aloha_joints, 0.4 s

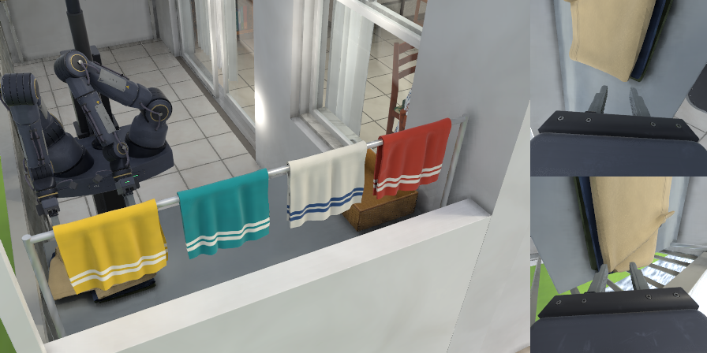R joints -18 40 -39 148 -16 -44 93, 368 -243 902, 61 0 -79, 79 1 61, 39. L joints -88 70 -45 133 6 -15 -29, 366 6 901, 63 0 -78, -78 -8 -62, 40. Torso joints 570. Base. Camera 1859 -194 2143, -72 34 -60, 43 90 0
[-1.537, 1.218, -0.780, 2.327, 0.103, -0.256, -0.513, 0.36, -0.316, 0.691, -0.675, 2.587, -0.272, -0.776, 1.630, 0.35, 0.570, 0.000, 0.000, 0.000]

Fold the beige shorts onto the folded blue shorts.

[-1.381, 0.926, -0.797, 2.334, 0.019, -0.065, -0.538, 0.36, -0.552, 0.497, -0.749, 2.492, -0.170, -0.290, 1.609, 0.25, 0.569, 0.000, 0.000, -0.001]
